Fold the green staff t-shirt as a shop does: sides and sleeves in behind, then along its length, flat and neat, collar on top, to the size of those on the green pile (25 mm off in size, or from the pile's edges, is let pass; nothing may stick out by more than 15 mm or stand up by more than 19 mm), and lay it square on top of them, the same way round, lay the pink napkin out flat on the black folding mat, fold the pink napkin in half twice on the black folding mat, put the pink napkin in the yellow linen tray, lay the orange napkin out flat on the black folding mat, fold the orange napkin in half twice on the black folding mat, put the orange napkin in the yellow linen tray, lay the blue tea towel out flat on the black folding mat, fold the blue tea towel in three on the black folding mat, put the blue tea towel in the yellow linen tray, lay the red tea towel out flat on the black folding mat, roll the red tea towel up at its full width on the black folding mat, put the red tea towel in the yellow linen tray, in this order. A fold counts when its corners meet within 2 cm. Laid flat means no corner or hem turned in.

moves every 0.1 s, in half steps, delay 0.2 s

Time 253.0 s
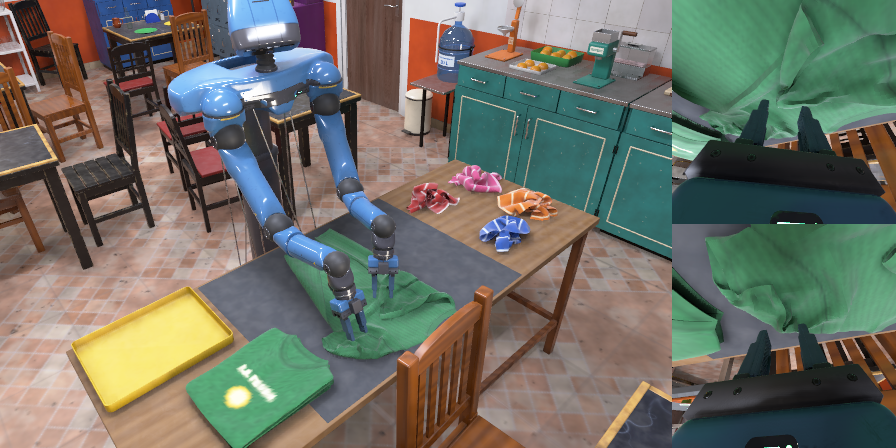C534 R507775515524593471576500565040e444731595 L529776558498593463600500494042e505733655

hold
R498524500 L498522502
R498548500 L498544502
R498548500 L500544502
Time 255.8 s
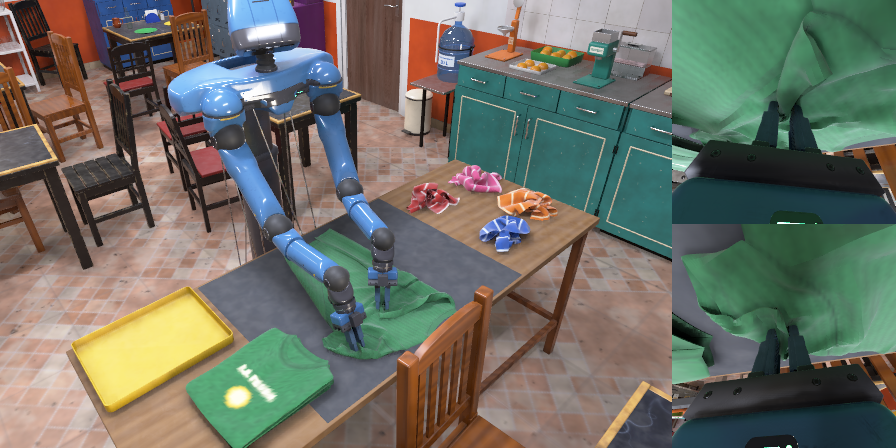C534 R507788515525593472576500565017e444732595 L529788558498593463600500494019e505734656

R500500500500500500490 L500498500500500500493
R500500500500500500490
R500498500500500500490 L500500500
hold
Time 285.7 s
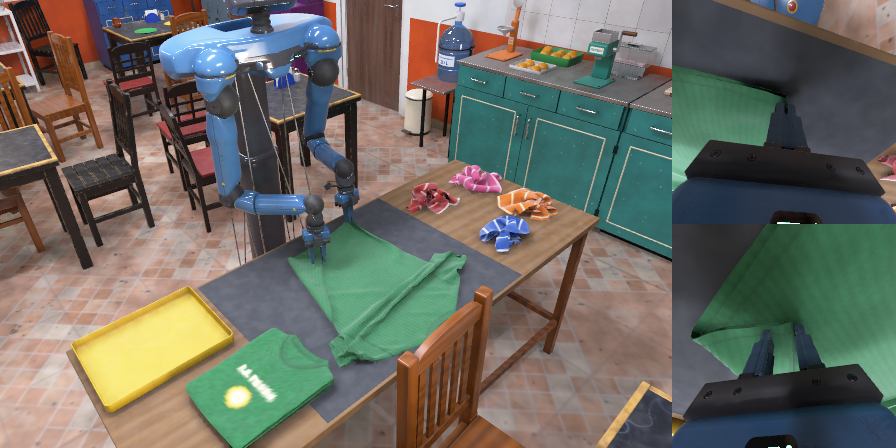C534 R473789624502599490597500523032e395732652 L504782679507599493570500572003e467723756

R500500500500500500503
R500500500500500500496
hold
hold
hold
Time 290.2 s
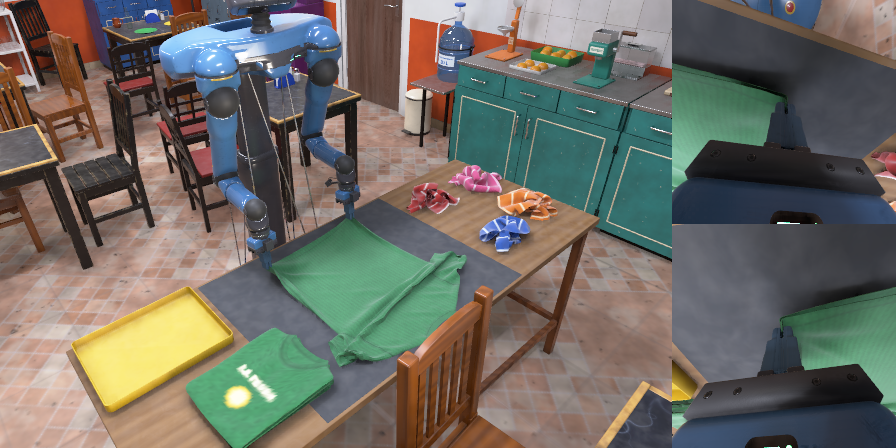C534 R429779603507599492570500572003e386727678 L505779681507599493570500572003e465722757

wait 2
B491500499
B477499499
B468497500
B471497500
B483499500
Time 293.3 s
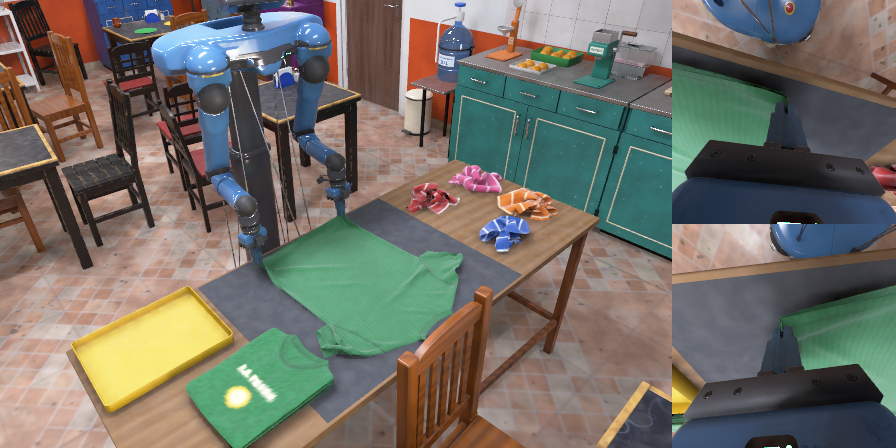C534 R419781613507600493571500571003e377726687 L496782691507600493570500571003e456722766

R496520506 L498522504
R498514504500502502500 L498514504502502500500
R498508502
R498502500502500500500
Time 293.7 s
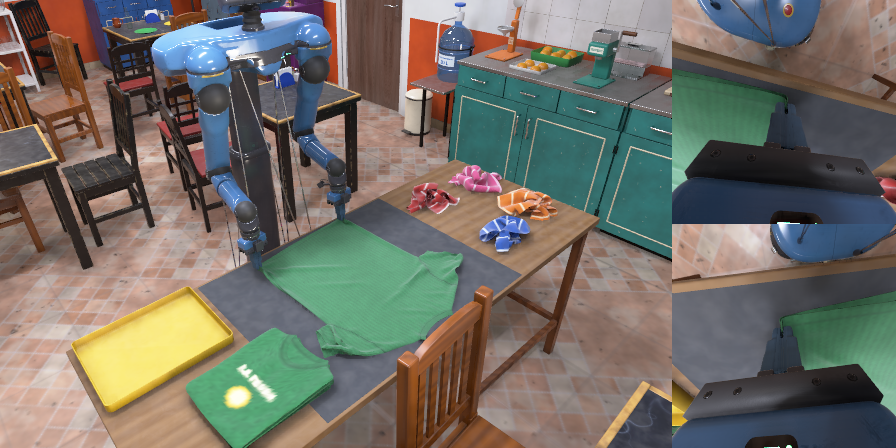C534 R418787614507600493571500571003e377726689 L495788692506600493571501570003e455722766

hold
hold
R500500500500500500515 L500500500500500500515
R500500500500500500507 L500500500500500500507
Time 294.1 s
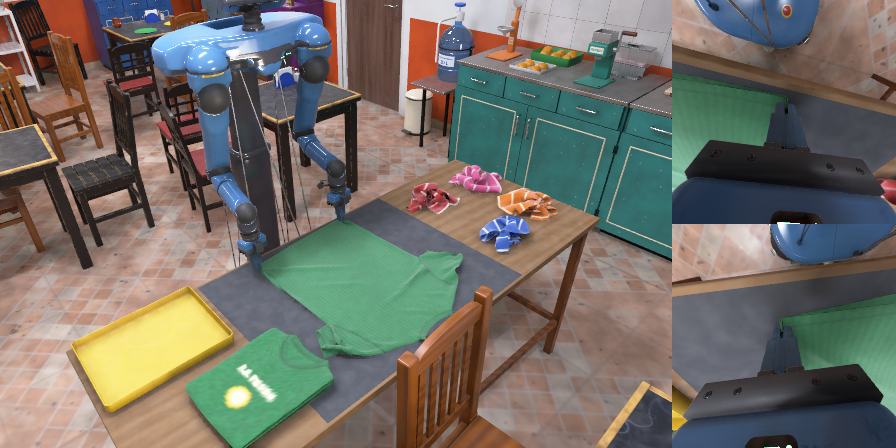C534 R418788614506600494571500570003e377726688 L495788692506600494571500570003e456722766

hold
hold
hold
R500500500500500500497 L500500500500500500497
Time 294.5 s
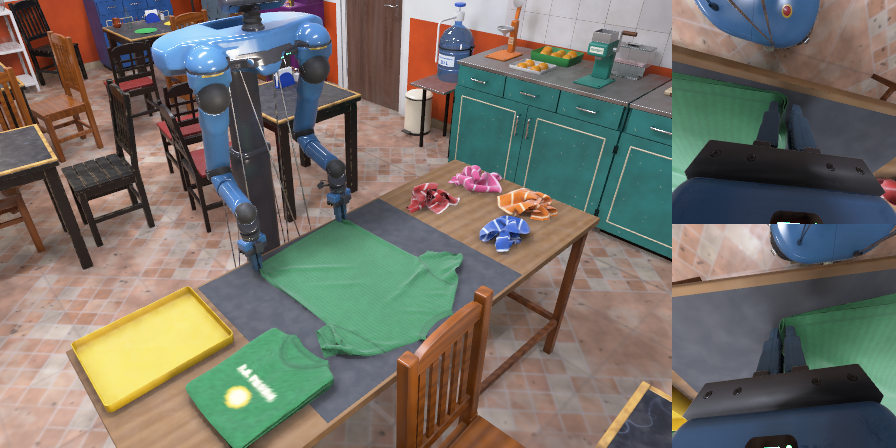C534 R417788614506600494571500570009e377726688 L495789692506600494571500570011e456722766

hold
R500498500500500500506 L500500500500500500506
hold
hold
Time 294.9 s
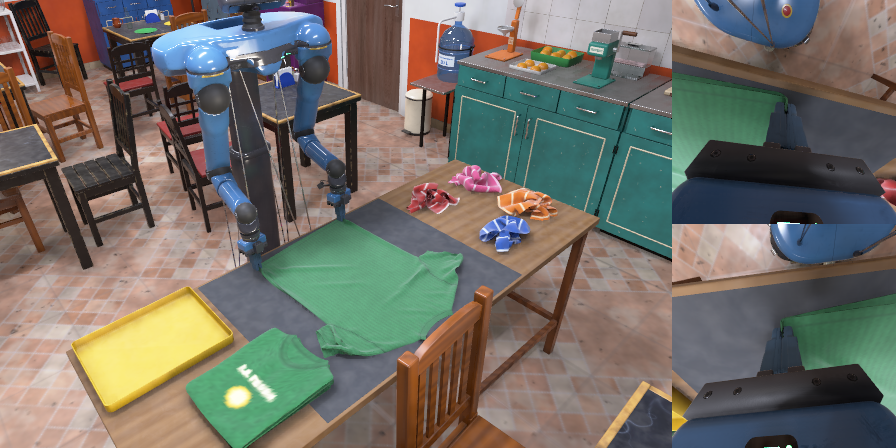C534 R417788614506600494571500570003e377726688 L495789692506600494571500570004e456722766

hold
hold
R500500500500500500509 L500498500500500500508
hold
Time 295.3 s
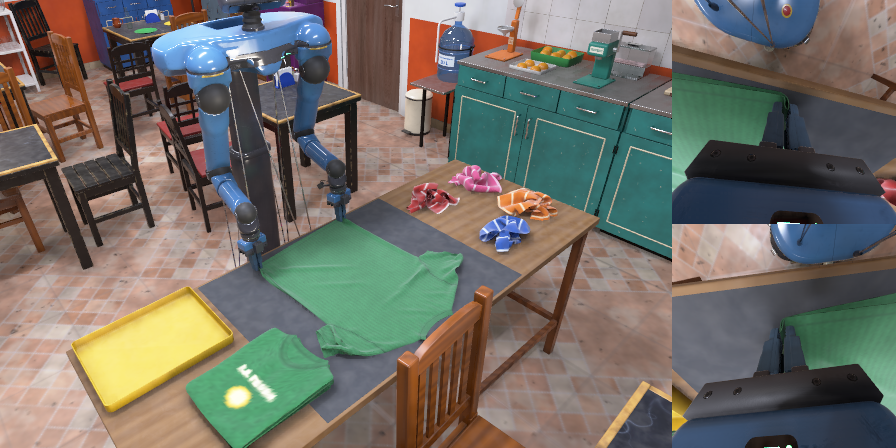C534 R418788614506600494571500570009e377726688 L495789692506600494571500570009e456722766

R500500500500500500508 L500500500500500500509
hold
R500498500498500500500 L500498500
R498484498496500498500 L502484500498500498500
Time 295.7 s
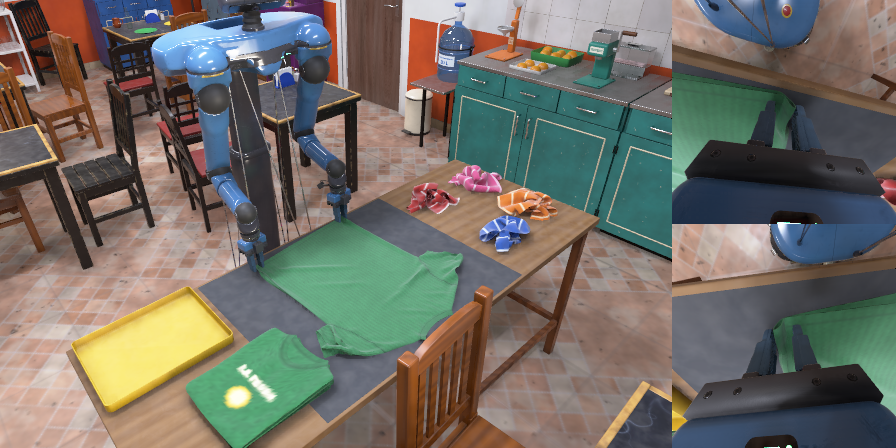C534 R418788614506600494571500570026e377726688 L495789692506600494571500570026e456722766

R496470494496500496500 L504468502496500496500
R494458494496500496500 L506454504494500496500
R496450494496498496500 L510446504494500496500
R508452498496494494500 L520448500496500494500
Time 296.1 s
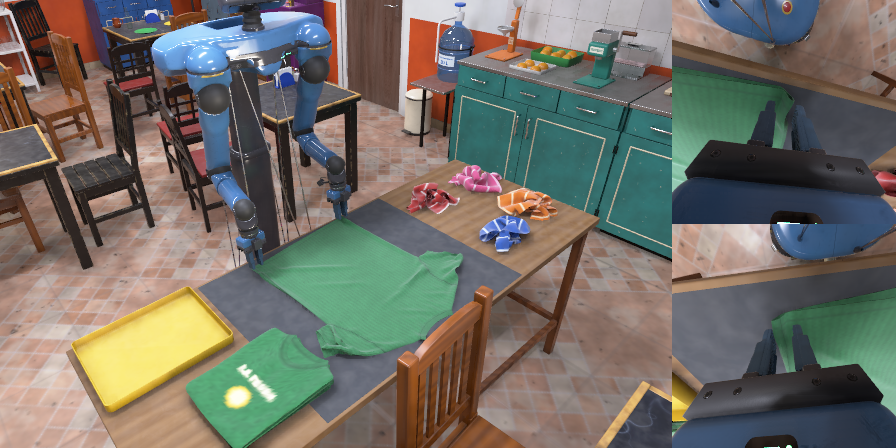C534 R417784613508599491571500570026e377726690 L496784692508599492571500570026e455721767

R522458504496488494506 L532452491496502494505
R538460509498486496500 L550452479494504496500
R552460511498486496500 L564452471496504496500
R564462513496486496500 L571454463496504494500
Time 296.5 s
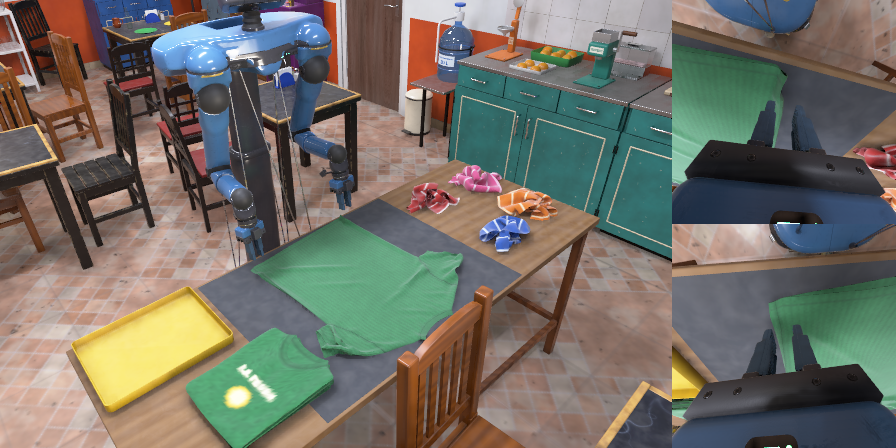C534 R420773613512599489567500574027e377725691 L501772691511599488572500569026e452721766

R568468517496486496508 L573460459496504494511
R564472517498484496500 L571464463494502496500
R556474517498484494500 L565468467494502496500
R542480513498486494500 L548476475496504494500
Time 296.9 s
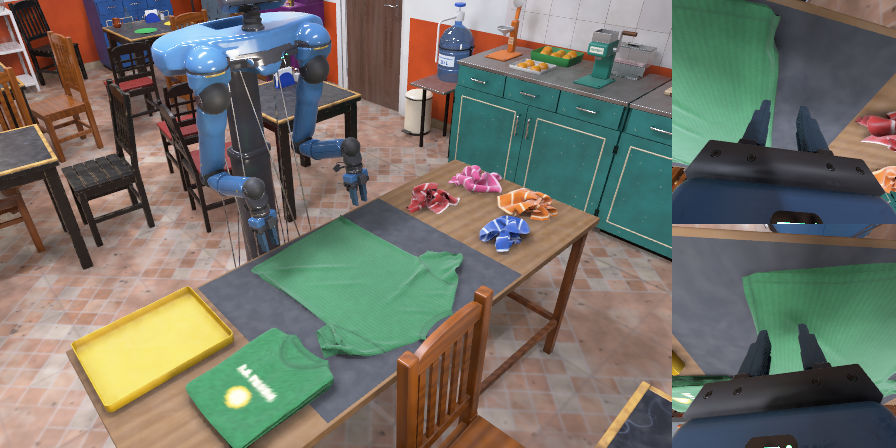C534 R434765617516598488558501581040e373727683 L517763683515598484574500567038e455727751

R526488508498488496500 L530484482496504494500
R514494504498492496500 L514492492496502496500
hold
hold
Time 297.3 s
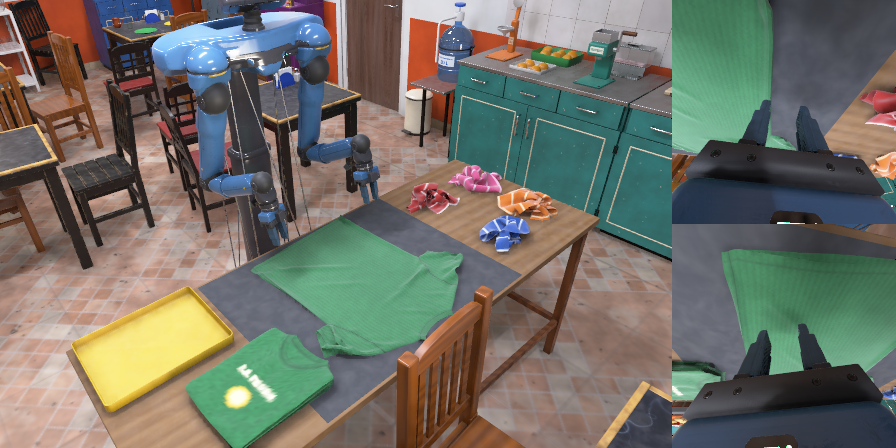C534 R442762619520597488550500587040e373728677 L526758678517596480576500565038e462730741

hold
hold
B499503496
B497509488
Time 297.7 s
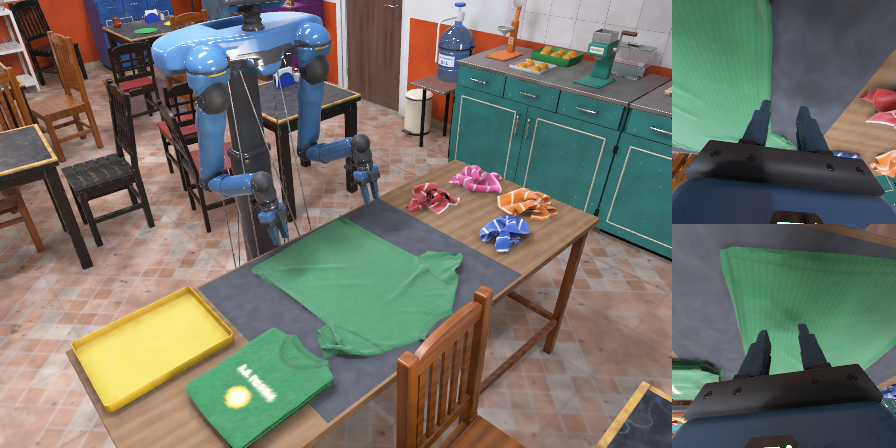C534 R442762619521597488549500587040e373728677 L526758678518596479576500565038e462730741

B495516480
B493521472
B492527465
B491533458
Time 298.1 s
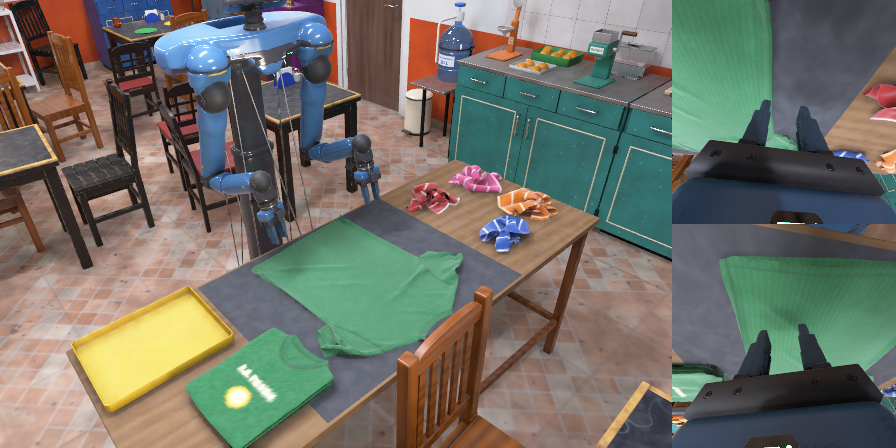C534 R440762622521597487553500585040e374728682 L527758677517596479579500562038e465730743

L502500500 B490537452
B488540446
B488543443
B487546440
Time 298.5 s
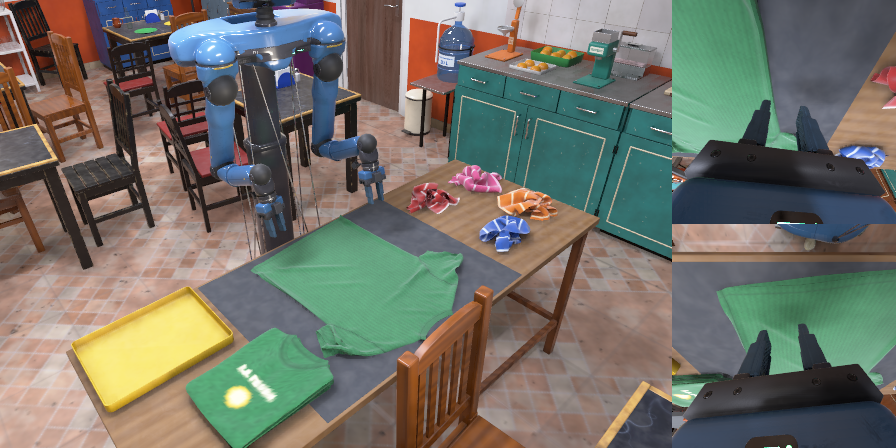C534 R437762633519597484564500577040e379728700 L531758676514596477586500550038e477730749

B487548438
B487549437
B487548437
B487546439
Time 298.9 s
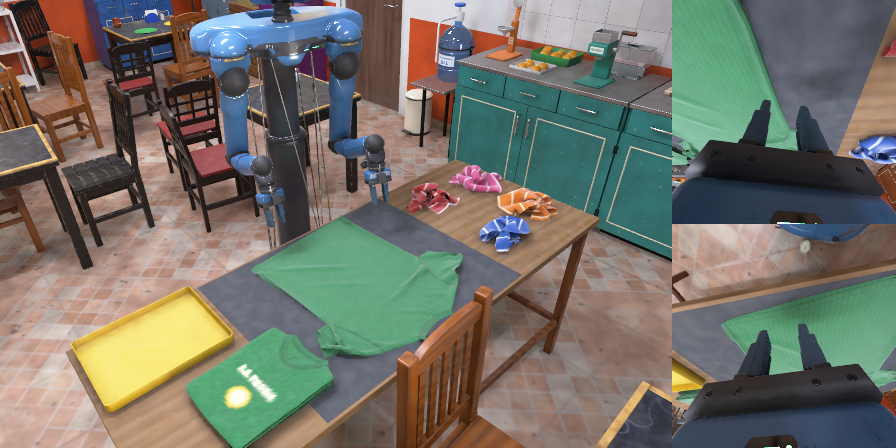C534 R435762649516597481577500563040e390728725 L535758673509596474594500533038e496730755

B488545441
B489542446
B489538450
B490533456
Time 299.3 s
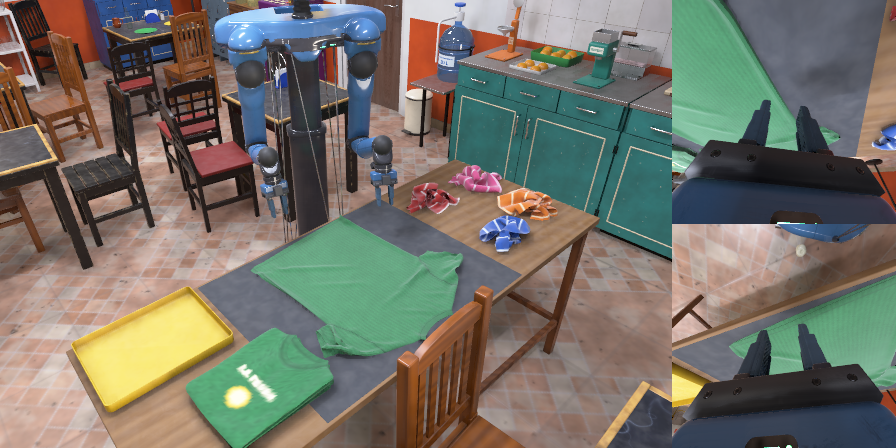C534 R437762664512597478588500548040e406728747 L539758669504596473599500515038e516730757

B491528463
B493522470
B495517477
B497511486
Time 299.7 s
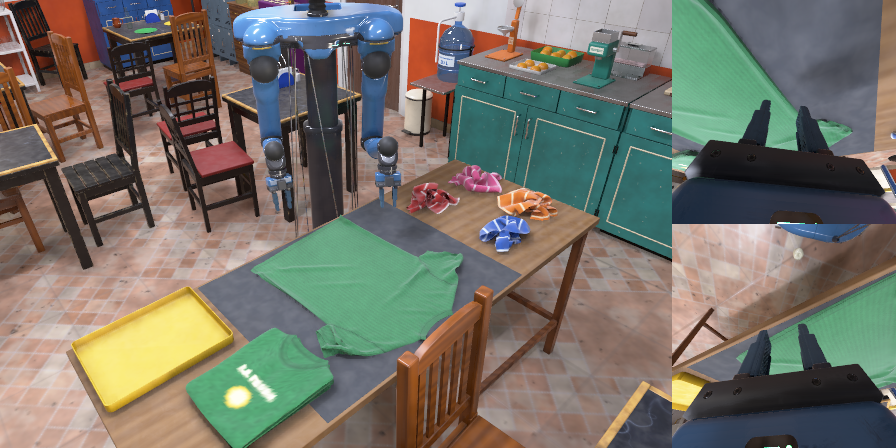C534 R439762674509597477593500536040e420728762 L542758667500596473600500503038e530730756

B498505494
hold
hold
hold
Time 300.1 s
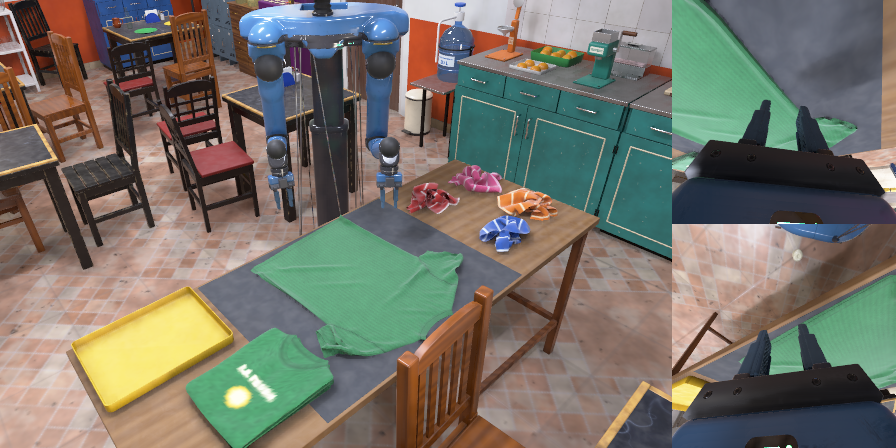C534 R440762677508597477594500533040e426728766 L542758666500596473600500499038e535730756

hold
hold
hold
R500508500e500510500 L500508500e500510500
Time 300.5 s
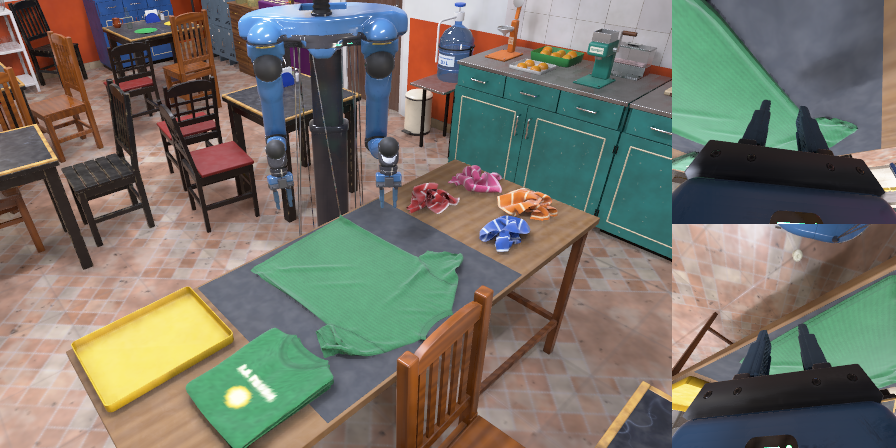C534 R440762677508597477594500533040e426728766 L542758666500596473600500499038e535730756

R500524500e500524500 L500524500e500524500
R500536500e500536500 L500536500e500536500
R500538500e500540500 L500538500e500540500
R500532500e500534500 L500532500e500536500
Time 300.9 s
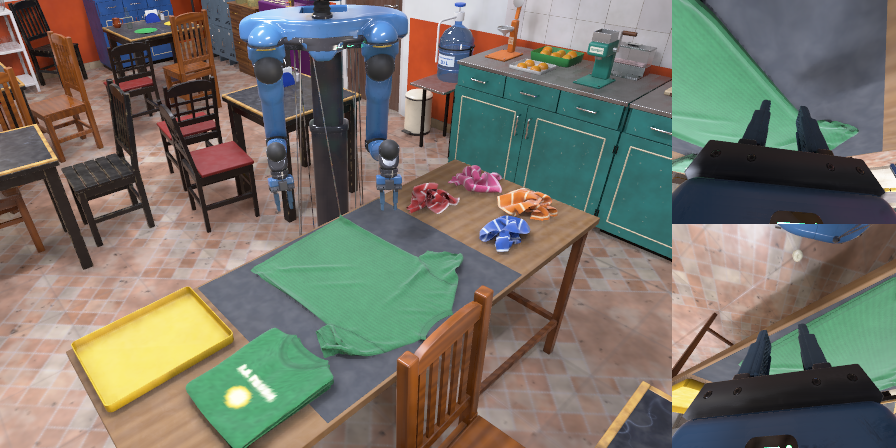C534 R440766677508597477594500533040e426731766 L542762666500596473600500499038e535733756

R500516500e500520500 L500516500e500520498
hold
hold
hold
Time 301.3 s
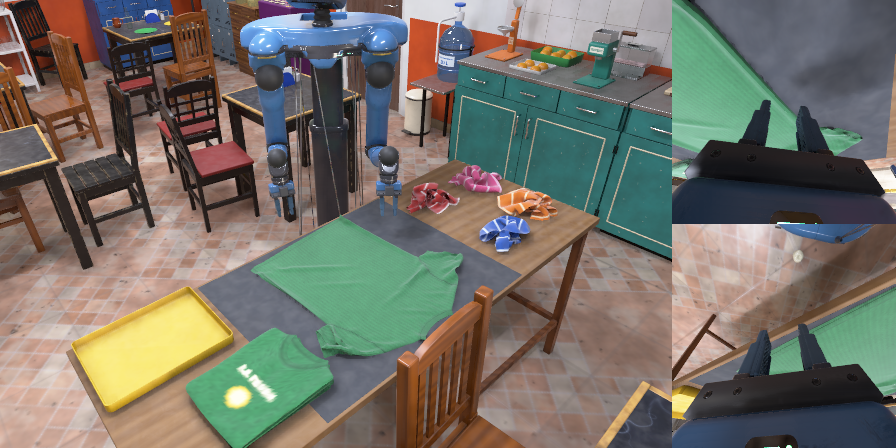C534 R440771677508597477594500533040e426738766 L542767666500596473600500499038e535740756

hold
R506500502500496500500 L506500496502502500500
R514500504500490500500 L514502492504504498500
R526500506500488500500 L528502484506504498500
R536502511500488500500 L540500477506504498500
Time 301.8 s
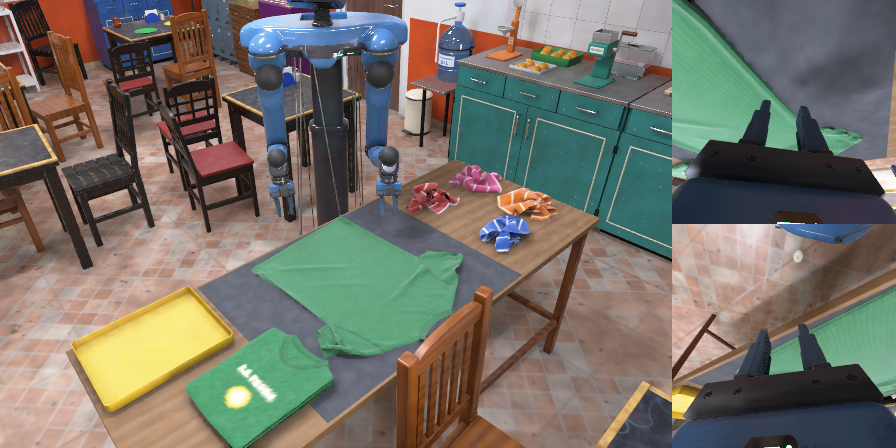C534 R440771677508597477594500534040e426737766 L543767665500596473600500498038e535740755

R546502513500488500500 L551500467506504496500
R554502515500488500500 L559504461506504496500
R562498515500488500500 L569504455506504498500
R566496515500488498500 L575502453506506498500
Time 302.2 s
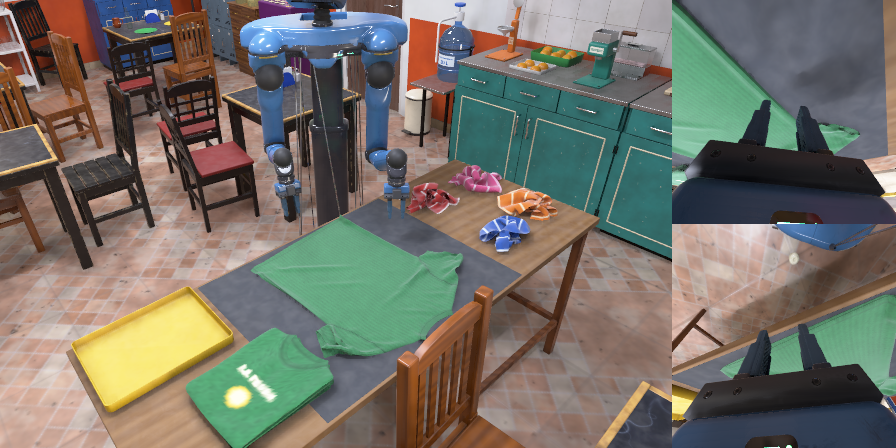C534 R448771679510597478591501542040e422737766 L551768660501597478600498495038e535741746

R572498517502488498500 L579500449504506496500
R576502519502488500500 L581500447504504496500
R578500519500490500500 L583502445506504496500
R576500521500490498500 L585504447506504496500
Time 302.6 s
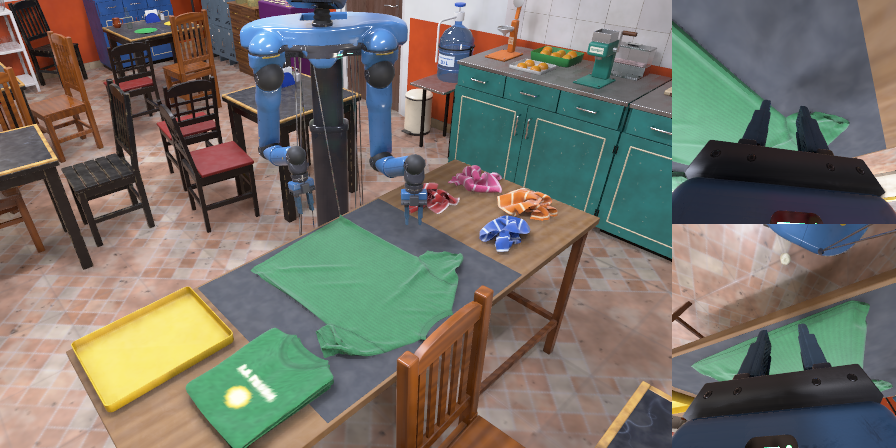C534 R462771682512597479586500550040e417738761 L567768649501598482600497491038e540741730

R574500519500488498500 L583504447504504496500
R570500517502488498500 L579502449504504496500
R564500515502488498500 L571502455506504496500
R558502515500488500500 L563502459506504496500
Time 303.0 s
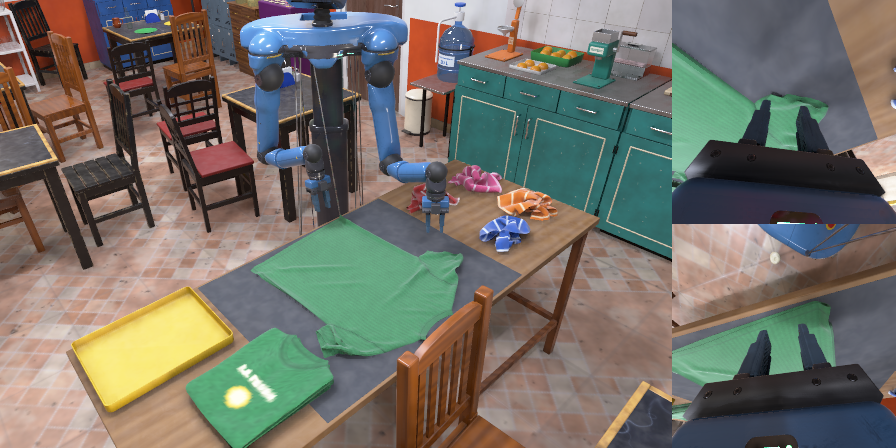C534 R479771687513597480582501558040e417740752 L585769637503599486599496487038e550737713

R548500513500488500500 L553500465504504496500
R540498511502488498500 L542500473504504496500
R528498508502488498500 L530500482504504496500
R518500506500490500500 L516500490504504498500
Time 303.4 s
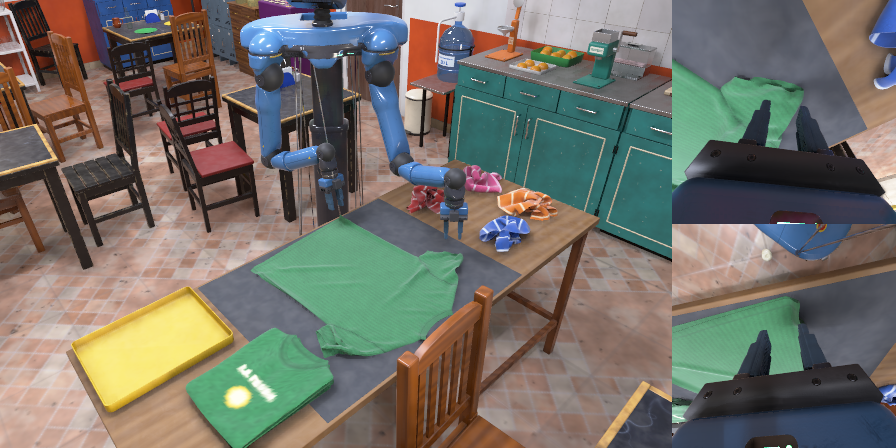C534 R492772690515597481576501565040e422741745 L599770628504599491598494484038e558730701

R508500502500494500500 L506498496
L502498500
hold
hold
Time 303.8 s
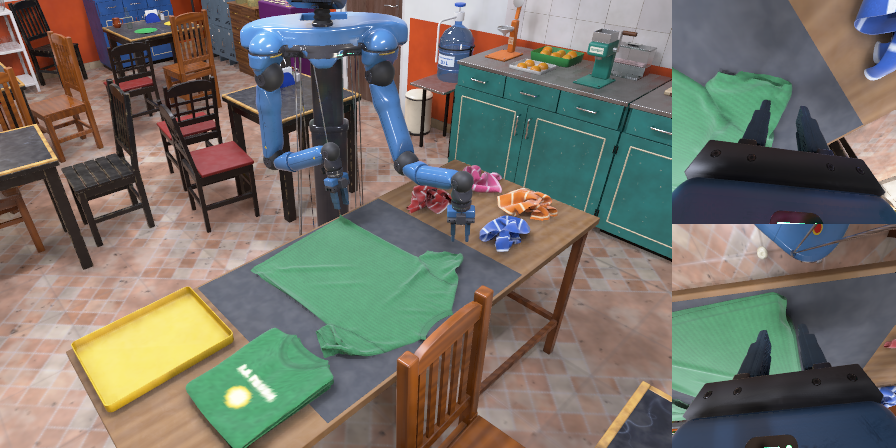C534 R497771691516597483572500570040e425741744 L604770625505600493598494481038e561727697

hold
hold
L498500500
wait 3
R498516506502500502500 L504522498504502504500
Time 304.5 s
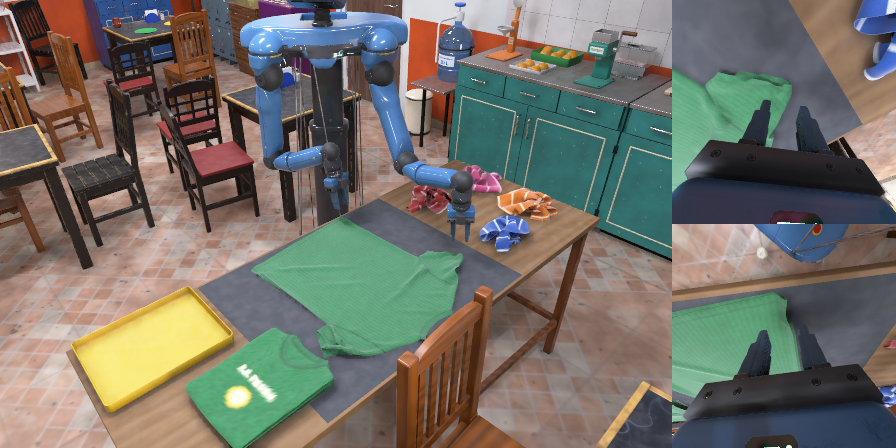C534 R496771691517597483572500570040e425741744 L604770625506600493598493481038e561727697

R496534510504500504500 L508544496510502510500
R494546508506500506500 L512556494510500512500
R494550506506500506500 L510560494508500510500
R498546504504500504500 L506554498504500506500
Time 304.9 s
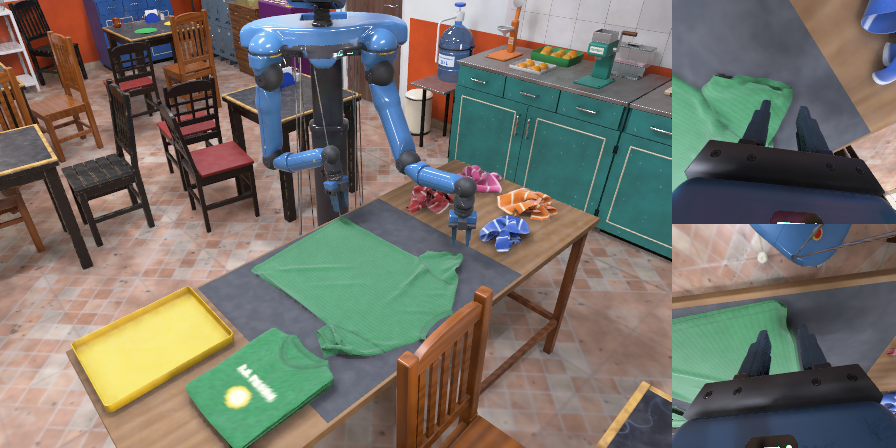C534 R496777692515598485572500570040e424741744 L605776625501600498598499480038e563726695

R500538502 L502540500
R500534502 L500532502500500500500
R500530502 L500526502
R502522502 L500520500
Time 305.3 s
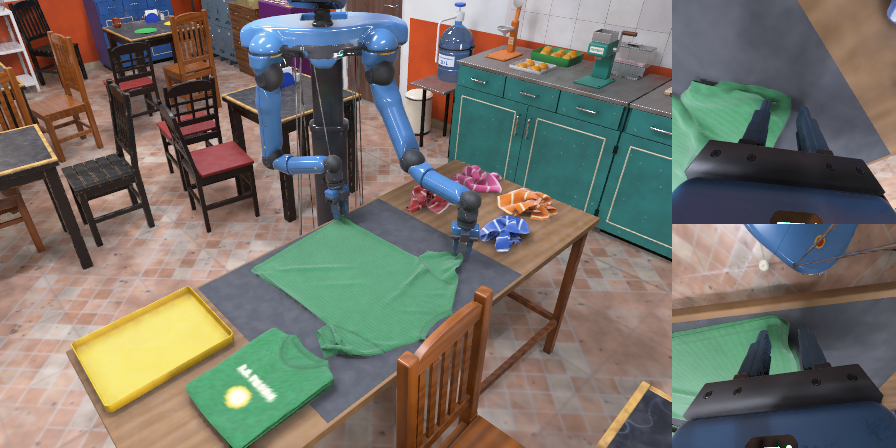C534 R495786693512598488572500570040e423741744 L606788624497600501598504480038e566723692

R500514500 L502514500
R500506500
L500508502
R500506500502500500494 L500508500500500500495
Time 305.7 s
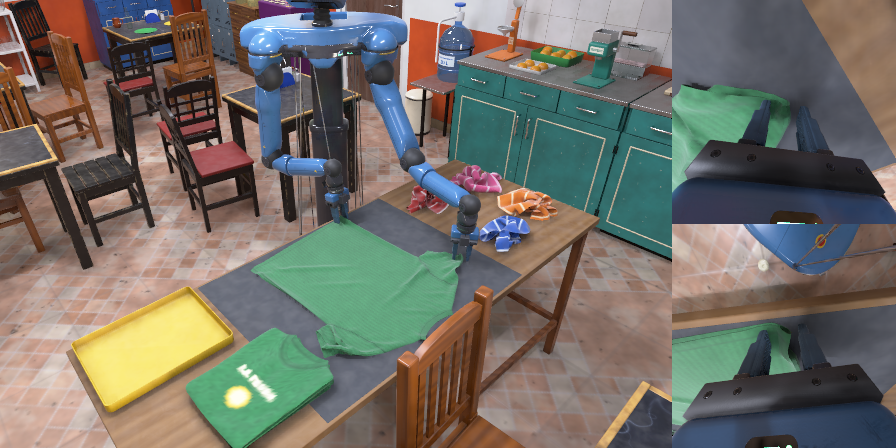C534 R495790693512598487572500570040e423741745 L606791624497600501598503480038e567722691

hold
hold
R500506500500500500504
R500506500502500500514
hold
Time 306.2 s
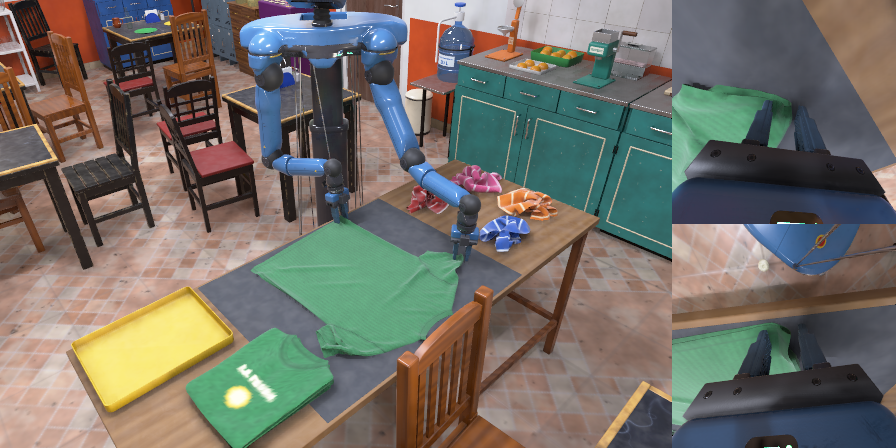C534 R495790693512598487572501570034e423741745 L606791624496600500598504480033e567722691

R502506500502500498494 L500508502500500498494
hold
R498506500
hold
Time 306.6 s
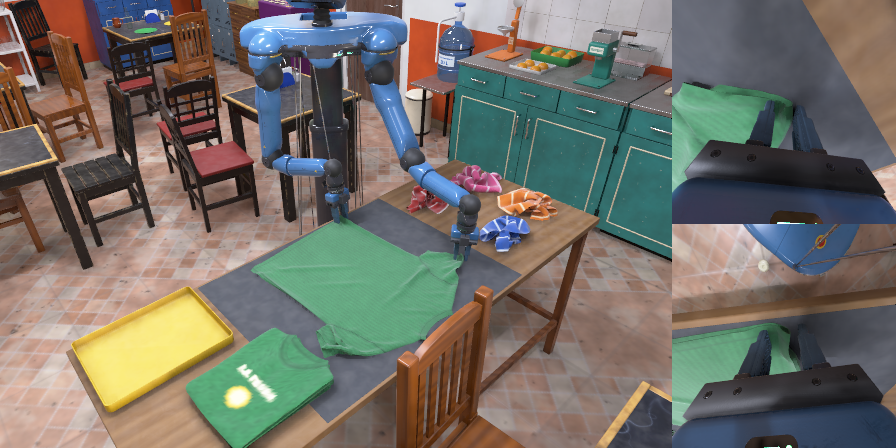C534 R496790693512598487572500570046e423741745 L606791624497600500598503480028e566722691

hold
hold
hold
hold
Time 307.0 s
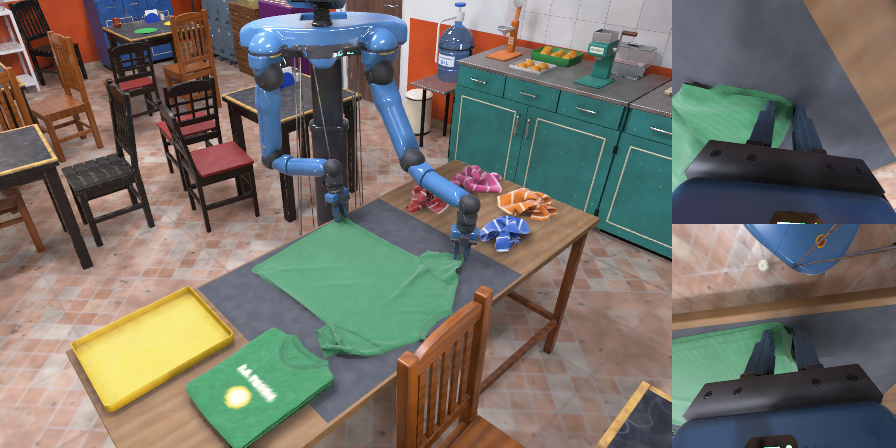C534 R495790693512598487572500570029e423741745 L606791624497600500598503480028e566722691

R502506502500500500492 L500508500502500500492
hold
R500506500502500500500 L500508502500500500500
hold
L502508502
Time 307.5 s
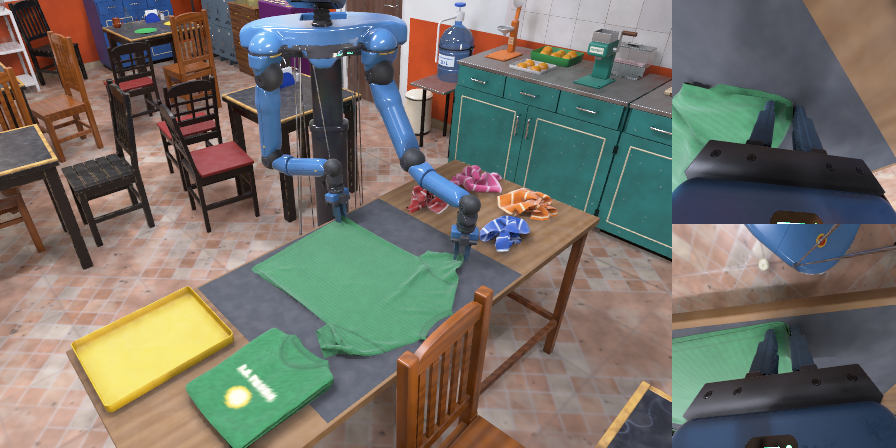C534 R495790693512598487572501570021e423741745 L606791624497600501598504480028e567722691

hold
R500506500502500500495 L502508502500500500495
hold
hold
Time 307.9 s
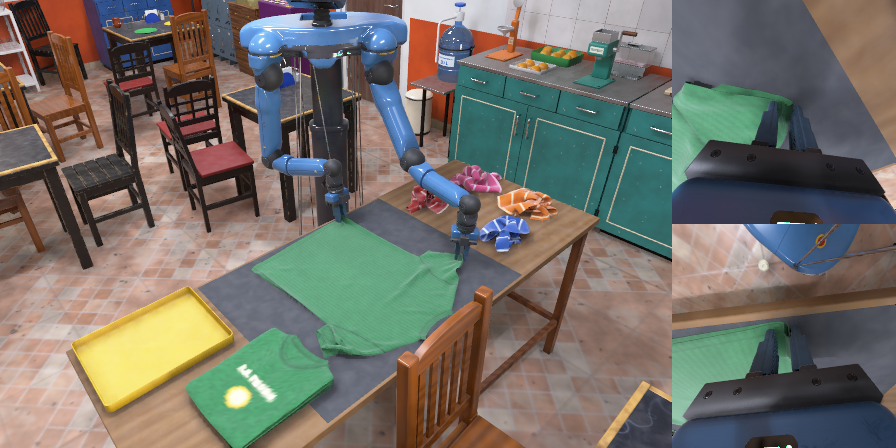C534 R495790693512598487572500570021e423741745 L606791624496600500598504480016e567722691

hold
R502506502500500500494 L500508502502500498494
hold
L500508500500500500500
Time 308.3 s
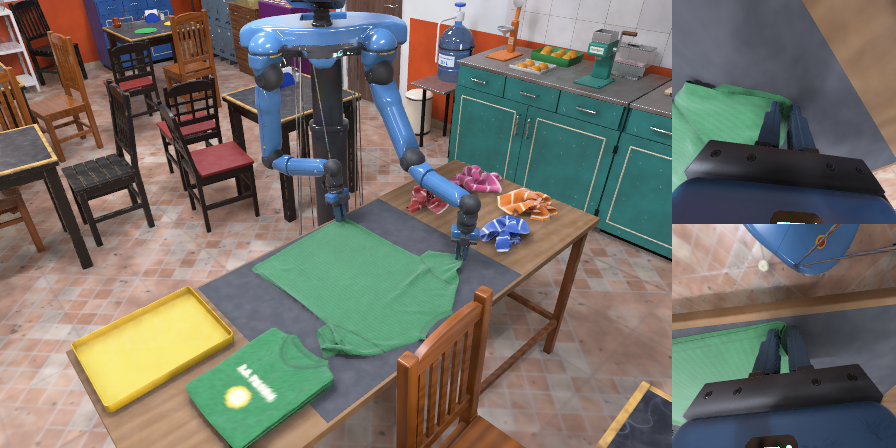C534 R495790693512598487572500570011e423741745 L606791624496600500598504480010e567722691

hold
R500506500502500498496 L502508502500500500497
hold
hold
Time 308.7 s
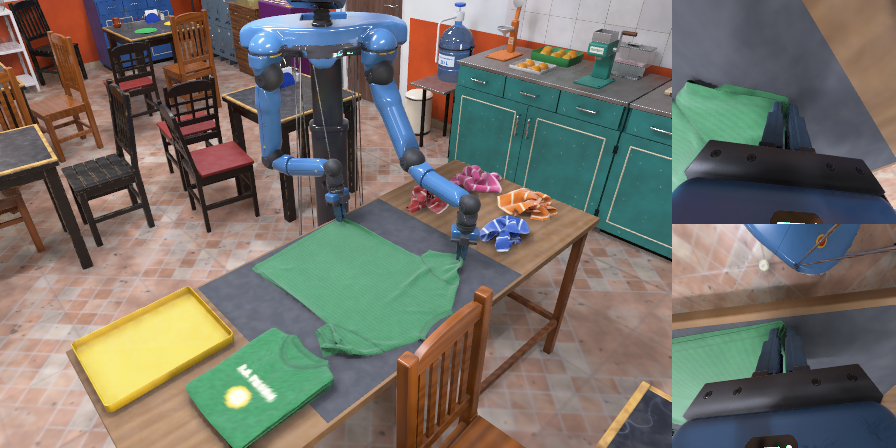C534 R495790693512598487572501570006e423741745 L606791624497600500598503480006e566722691

R500506500500500502503
R500506500500500502495
hold
hold
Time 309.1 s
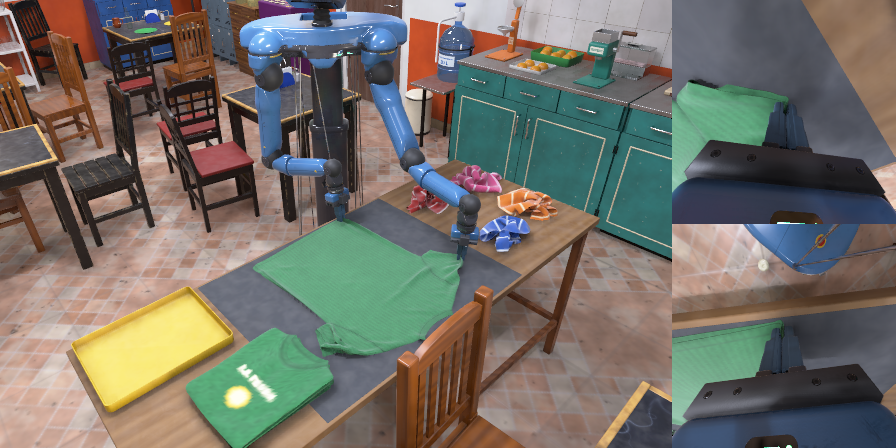C534 R495790693512598487572500570005e423741745 L606791624497600500598503480006e567722691

hold
hold
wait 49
R500502500 L498500498498496500500
R498498500500500498500 L496488496496490498500
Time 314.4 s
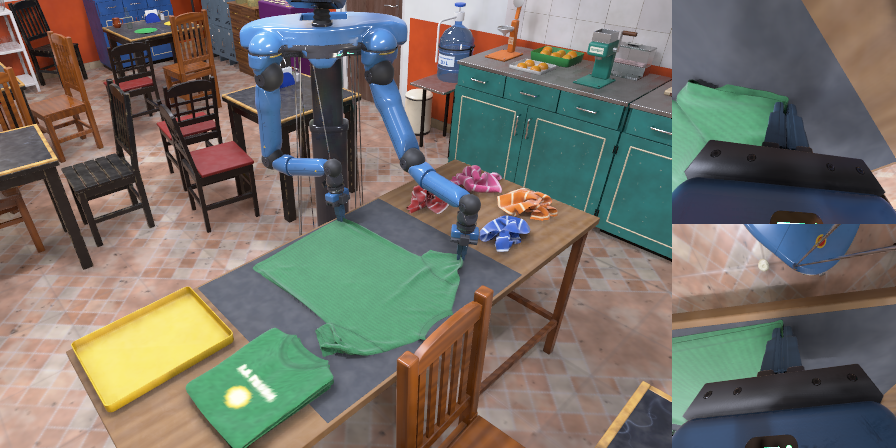C534 R495790693512598487572500570003e423741745 L606791624497600500598503480006e567722691

R496490500 L494470494494490498495
R494482500 L490456492494490498500
R494478498 L488452490494488498500
R494478498498500498500 L488450488494488498500
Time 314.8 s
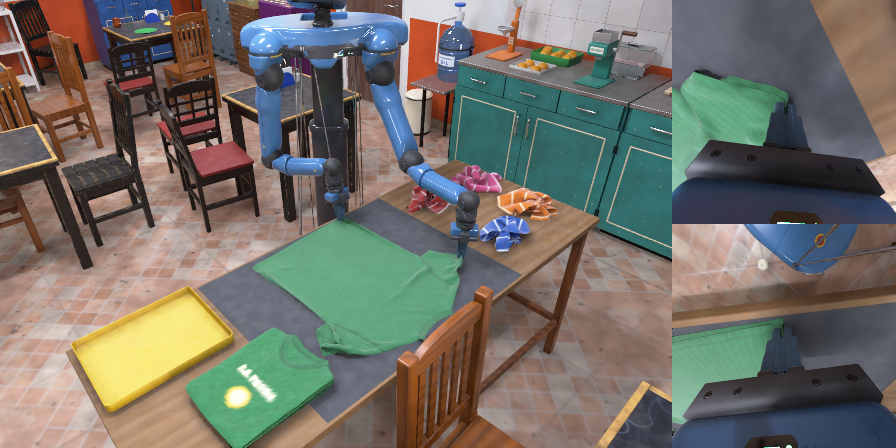C534 R495788693513598487572500570003e422741745 L606786623498600497599502486004e565724693

R496480496 L484452488494484498500
R496482494 L480454484496478500500
R494482492498500500500 L478452478496476500500
R492482492 L476448472496476500500
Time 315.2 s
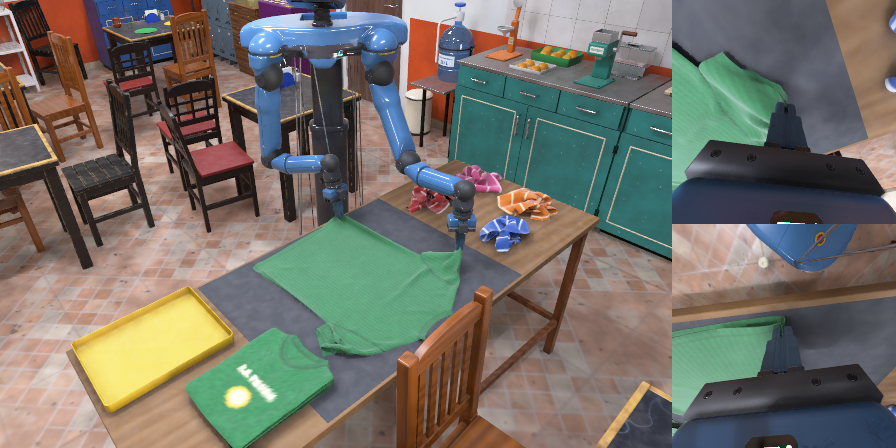C534 R494784692514598486572500570003e422741746 L602775621500600492600500497003e563725694

R492482492498500498500 L470450474498476500500
R492484492 L468452473498476500500
R490486494 L472456474496476500500
R490488494 L476464478496476500500
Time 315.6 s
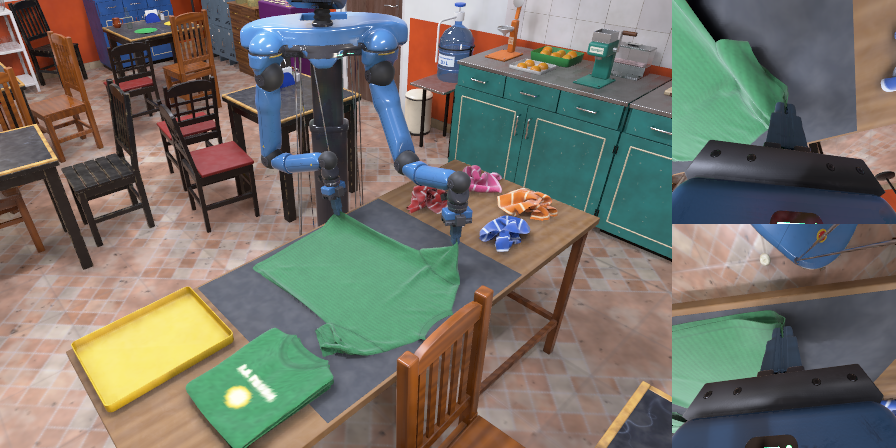C534 R492780690515598485572500570003e422741746 L596764615502599490599500516003e561724691

R494492496498500498500 L482476484496476500500
R496494496 L490484488496476498500
L496492494498486500500
L500496498500496500500
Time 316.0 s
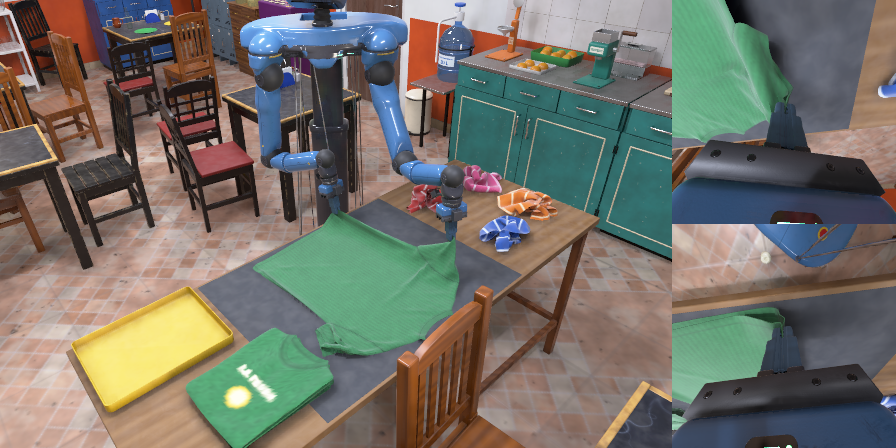C534 R491778689516598484572500570003e421741747 L592757610505599488594500534003e559723688

hold
L500500500
hold
hold
hold
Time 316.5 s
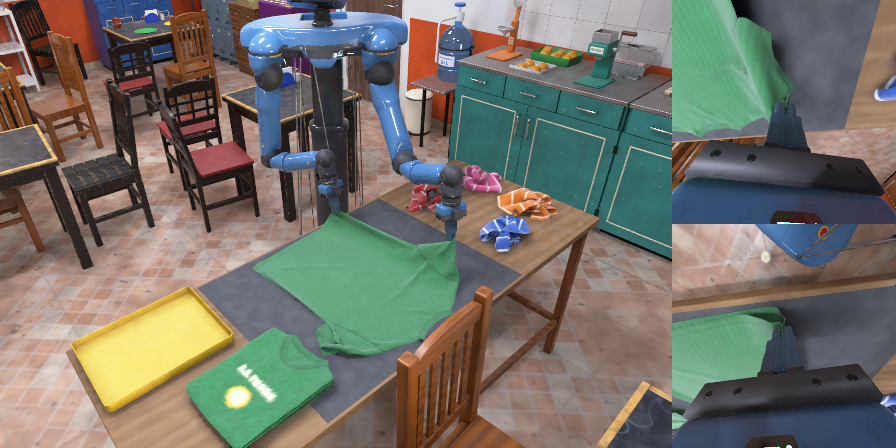C534 R490777689516597484572500570003e421741747 L591757610505599488593500538003e558722687

L500500500
hold
B503496500
B510488500
B519479500
B526473500
